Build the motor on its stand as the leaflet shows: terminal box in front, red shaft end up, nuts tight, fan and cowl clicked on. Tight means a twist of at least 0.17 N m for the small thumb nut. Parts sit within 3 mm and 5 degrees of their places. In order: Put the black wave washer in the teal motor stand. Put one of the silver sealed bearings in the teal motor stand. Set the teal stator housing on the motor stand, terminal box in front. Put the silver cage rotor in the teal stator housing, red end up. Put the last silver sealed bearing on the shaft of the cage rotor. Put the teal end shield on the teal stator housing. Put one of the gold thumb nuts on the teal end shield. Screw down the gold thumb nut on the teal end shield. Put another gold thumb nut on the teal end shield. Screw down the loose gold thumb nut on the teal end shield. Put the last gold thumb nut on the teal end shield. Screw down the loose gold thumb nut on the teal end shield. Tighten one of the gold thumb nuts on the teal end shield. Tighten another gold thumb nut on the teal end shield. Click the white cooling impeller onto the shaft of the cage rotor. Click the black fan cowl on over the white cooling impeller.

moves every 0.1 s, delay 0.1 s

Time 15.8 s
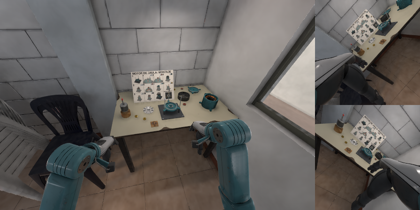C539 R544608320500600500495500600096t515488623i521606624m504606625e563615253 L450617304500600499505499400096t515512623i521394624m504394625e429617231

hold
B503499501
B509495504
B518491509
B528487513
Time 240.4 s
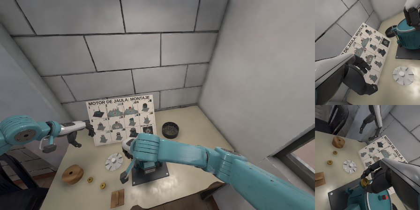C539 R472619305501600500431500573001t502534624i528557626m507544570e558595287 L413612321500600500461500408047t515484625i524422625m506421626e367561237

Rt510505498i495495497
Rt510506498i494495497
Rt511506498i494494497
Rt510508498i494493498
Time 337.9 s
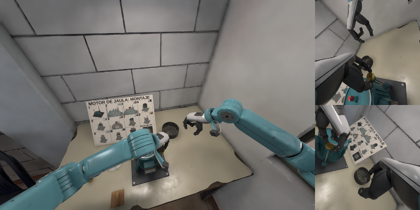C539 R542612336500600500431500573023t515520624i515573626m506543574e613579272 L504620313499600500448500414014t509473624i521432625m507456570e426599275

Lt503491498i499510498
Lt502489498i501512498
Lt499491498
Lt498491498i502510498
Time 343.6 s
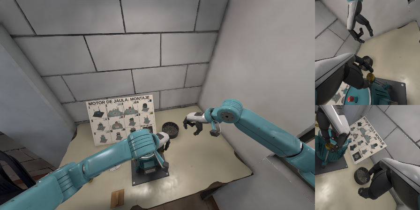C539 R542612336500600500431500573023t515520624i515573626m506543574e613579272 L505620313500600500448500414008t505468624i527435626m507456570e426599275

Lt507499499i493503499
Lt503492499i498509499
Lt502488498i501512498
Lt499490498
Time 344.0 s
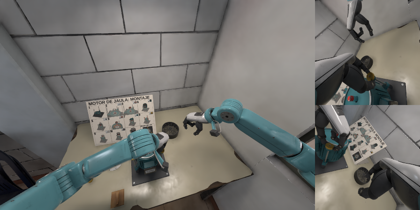C539 R542612336500600500431500573023t515520624i515573626m506543574e613579272 L504620313500600500448500415011t515471623i515434625m507456570e426599275

hold
Lt498492498i502510498
Lt498491498
Lt498491498i503510497
Lt498491498i503510497
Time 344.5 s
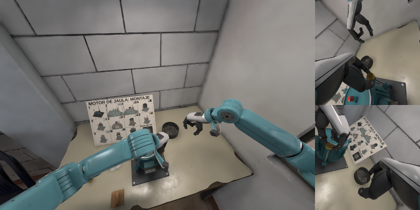C539 R542612336500600500431500573023t515520624i515573626m506543574e613579272 L505620313500600500448500415009t513470623i516435626m507456570e426599275

Lt498491498
Lt498490498i502510497
hold
Lt498501500i502500500
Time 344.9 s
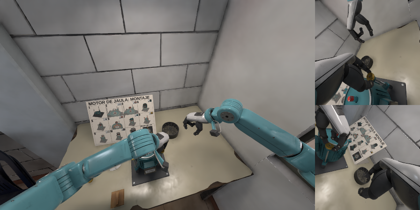C539 R542612336500600500431500573023t515520624i515573626m506543574e613579272 L505620313500600500448500415008t510469624i519436625m507456570e426599275

Lt498504500i502497500
Lt498505500i502496500
Lt500504500i500497500
Lt503503500i497498500
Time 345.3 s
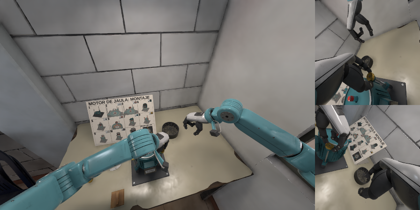C539 R542612336500600500431500573023t515520624i515573626m506543574e613579272 L504620313499600500448500415012t508472624i522433625m507456570e426599275

Lt506502500i494499500
Lt506502500i494499500
Lt504498500i496502500
Lt503493499i499507499
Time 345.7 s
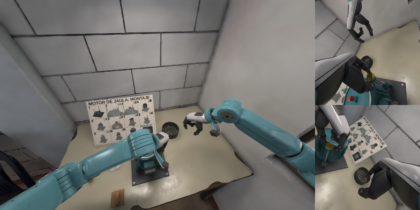C539 R542612336500600500431500573023t515520624i515573626m506543574e613579272 L504620313500600500448500415017t513475624i517431626m507456570e426599275

Lt502488498i501512498
Lt499489498i501512498
hold
Li502510498
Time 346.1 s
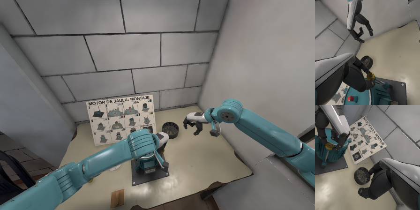C539 R542612336500600500431500573023t515520624i515573626m506543574e613579272 L505620313500600500448500415009t515470624i515435626m507456570e426599275

hold
Lt499491498
hold
hold
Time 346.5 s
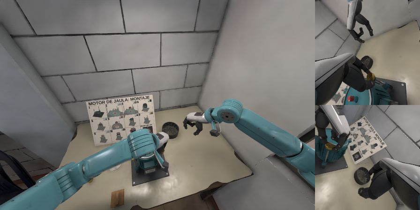C539 R542612336500600500431500573023t515520624i515573626m506543574e613579272 L505620313500600500448500415009t513470624i516436626m507456570e426599275

Lt499491498i502510497
hold
Lt501491498i501509497
Lt501495498i500505498
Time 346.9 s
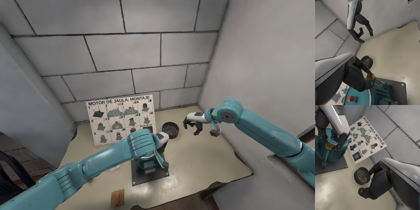C539 R542612336500600500431500573023t515520624i515573626m506543574e613579272 L505620313500600500448500415009t512470624i517436626m507456570e426599275

Lt500502499i500498499
Lt500506500i501495500
hold
L500500500t501503500i499497500
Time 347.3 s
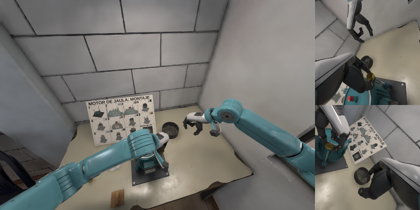C539 R542612336500600500431500573023t515520624i515573626m506543574e613579272 L504620313499600500448500415014t512473623i517432625m507456570e426599275

Lt502501500i498499500
Lt503501500i498500500
Lt499500500i501500500
Lt500500501i499500500m500500503
Lt501500501m499501504
Lt502502501i499498500
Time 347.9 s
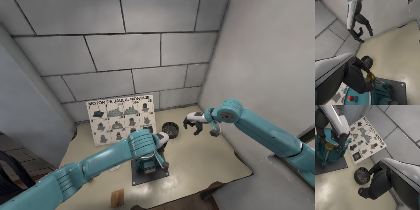C539 R542612336500600500431500573023t515520624i515573626m506543574e613579272 L505620313500600500448500415017t513475624i516430625m507456571e426599275

Lt501504500i500497500
L500499500i500497500
Lt500503500
L500499500
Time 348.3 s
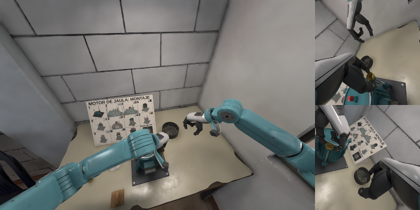C539 R542612336500600500431500573023t515520624i515573626m506543574e613579272 L504620313500600500448500415021t515478624i515428625m506457574e426599275

L500495500
L500489500
L498479499
L495469499
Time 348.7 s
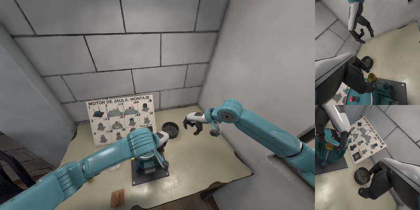C539 R542612336500600500431500573023t515520624i515573626m506543574e613579272 L504618313500600500448500415023t515480624i515427625m506457574e426599276

L486468498500504500500
L475476496499510500500
L462488493499515500500
L453498491500518500500
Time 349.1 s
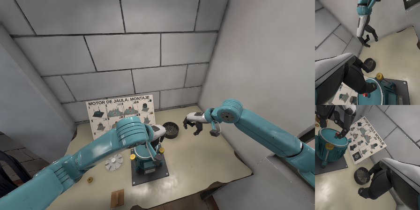C539 R542612336500600500431500573023t515520624i515573626m506543574e613579272 L498606312500600500443500418023t515480624i515427625m506457574e422594279

L447504489500519500500
L446506489500519500500
L446508489499519500500
L446510489499519500500
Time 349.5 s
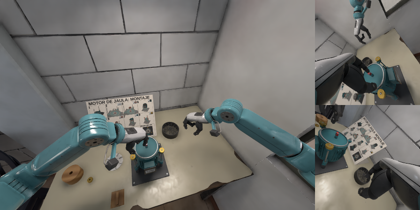C539 R542612336500600500431500572023t515520624i515573626m506543574e613579272 L477606307500600500423500437023t515480624i515427625m506457574e398590268

L448516490499518500500
L452522491500518500500
L454527492500517500500
L455531492500516501500
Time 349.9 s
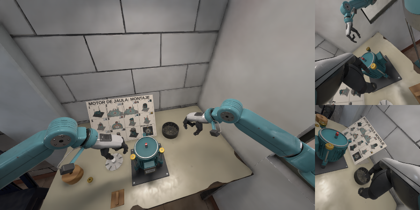C539 R542612336500600500431500572023t515520624i515573626m506543574e613579272 L456613303500600500408500460023t515480624i515427625m506457574e379580251

L455533492500516501500
L456533491499516500500
L456532491500516500500
L456532491500516501500
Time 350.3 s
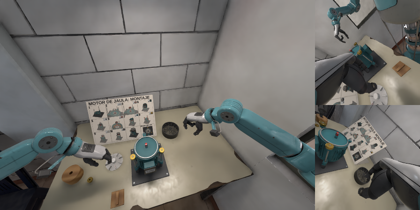C539 R542612336500600500431500573023t515520624i515573626m506543574e613579272 L436626299500600500402500482023t515480624i515427625m506457574e372573240

L457532492500516501500
L460530492500515500500
L467527493500513500500
L477524495500509501500
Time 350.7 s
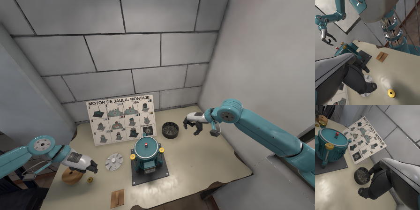C539 R542612336500600500431500573023t515520624i515573626m506543574e613579272 L418639296501600500400501504023t515480624i515427625m506457574e371572237

L487520497500505501500
L494514499
L498508500500501501500
L500503500
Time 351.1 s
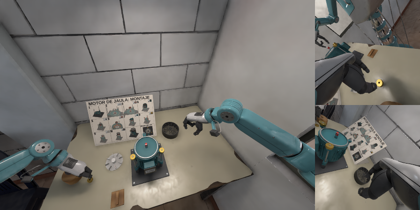C539 R542612336500600500431500573023t515520624i515573626m506543574e613579272 L412648294500600500401501513023t515480624i515427625m506457574e372575237

hold
hold
hold
L500505500
L499512500
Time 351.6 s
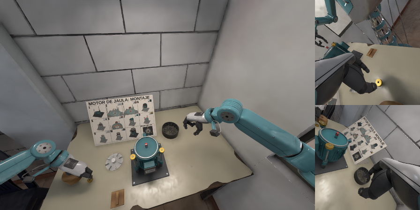C539 R542612336500600500431500573023t515520624i515573626m506543574e613579272 L411649294500600500401500514023t515480624i515427625m506457574e373576238

L499519501
L499523501
L500523501
L500520500
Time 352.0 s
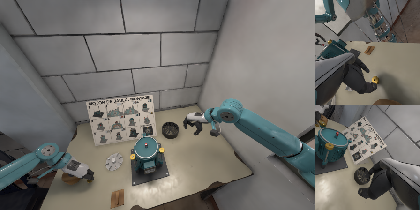C539 R542612336500600500431500573023t515520624i515573626m506543574e613579272 L411656294500600500401500513023t515480624i515427625m506457574e375580239

L500514500
L500508500
L500504500
hold
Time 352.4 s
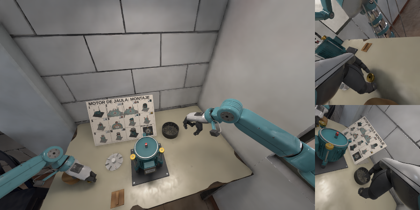C539 R542612336500600500431500573023t515520624i515573626m506543574e613579272 L411662294500600500401500514023t515480625i515427625m506457574e377584239

hold
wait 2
Lt500494500i500505500
hold
Lt500494500i500505500
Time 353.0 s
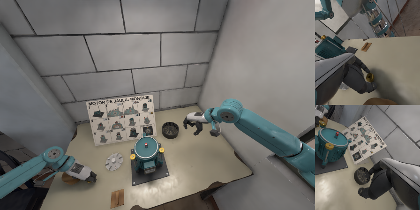C539 R542612336500600500431500573023t515520624i515573626m506543574e613579272 L411662294500600500401500514019t515477625i515429625m506457574e378584240

Lt500495500i500505500
Lt500495500i500505500
Lt500495500i500505500
Lt500499500i500501500
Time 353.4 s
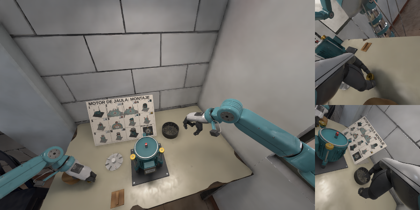C539 R542612336500600500431500573023t515520624i515573626m506543574e613579272 L411662294500600500401500514011t515472625i515434626m506457574e378584240

Lt500496499i500505499
Lt501492497i501508497m500500497
L500499500t501489497i501511497
L500496500m500500497
L500490500t500491498i501508498m500500497
L500481500t500495499i501505499m500500497
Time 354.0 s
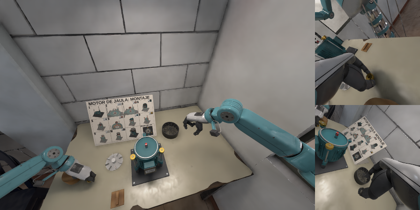C539 R542612336500600500431500573023t515520624i515573626m506543574e613579272 L411661294500600500401500514009t515470624i515436625m506457571e377583239

L500471500t500496499i500504499m500500497
L503462502i500504499m500500497
L508457505m500499498
L517457510500497500500
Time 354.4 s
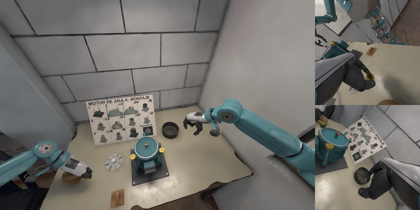C539 R542612336500600500431500573023t515520624i515573626m506543574e613579272 L412648295499600500401499513010t515471624i515435625m506457567e374577238

L527460515500495500500t500494499i501506499
L534465521500494500500t500495499i501505499e504501517
L537470524500494499500
L538473524500494499500m500500501
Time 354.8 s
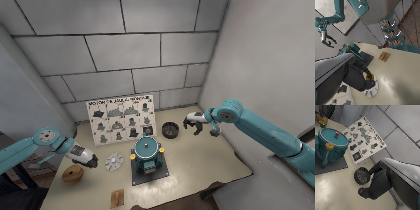C539 R542612336500600500431500573023t515520624i515573626m506543574e613579272 L424632302499600500400499506010t515471624i515435626m506456566e373574242

L539473524500494500500
L539473524500494500500
L539473524500494499500
L540474524500494499500
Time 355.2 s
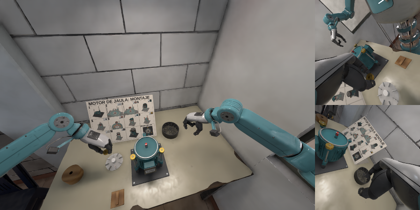C539 R542612336500600500431500573023t515520624i515573626m506543574e613579272 L440620312499600500400499498010t515471624i516435626m506456567e379579254

L541475524500494499500
L542478525500494500500
L542481526501493500500
L543486526501493500500
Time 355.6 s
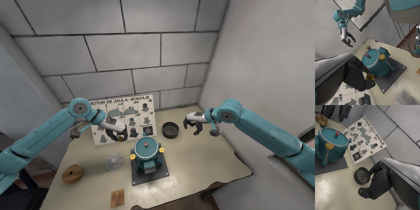C539 R542612336500600500431500573023t515520624i515573626m506543574e613579272 L458610323499600499401499489010t515471624i516435626m506456567e390581268

L543491526501493500500t501494499
L540497525501494500500t501493498i501507498m500500499
L535504521500495499500t501492498i501508498m500500498
L525510515500496499500t501491498i501509498m500500497
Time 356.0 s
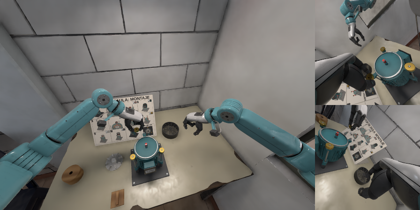C539 R542612336500600500431500573023t515520624i515573626m506543574e613579272 L475607334499600499402499479010t515471624i516436625m506456566e404581281

L514513509t501490497i501510497
L506513504501499500500m500499498
L502509501t501493498i501507498
L501504500t500496499i500504499m500500501
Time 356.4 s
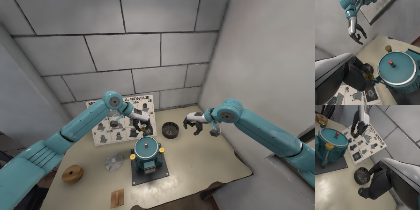C539 R542612336500600500431500573023t515520624i515573626m506543574e613579272 L481612337499600499403499477009t515470624i515436625m506455563e411582284

hold
Lm500501503
Li501505499
hold
hold
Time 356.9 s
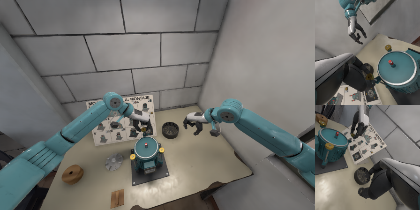C539 R542612336500600500431500573023t515520624i515573626m506543574e613579272 L481613337500600500403500477010t515471624i515435625m506456566e411583284

L500502499
L501504499
L501504499
hold
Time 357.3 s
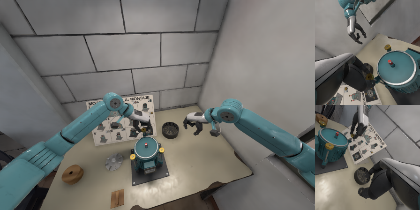C539 R542612336500600500431500573023t515520624i515573626m506543574e613579272 L481614337500600500403500476010t515471624i515435625m506456566e411583283

L500501499
hold
L500500500
hold
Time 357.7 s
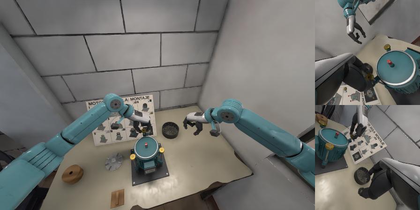C539 R542612336500600500431500573023t515520624i515573626m506543574e613579272 L481615337500600500403500477010t515471624i515435625m506456566e411584283

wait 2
L500501500
L500502501
L500503501
L500504500
L500504500
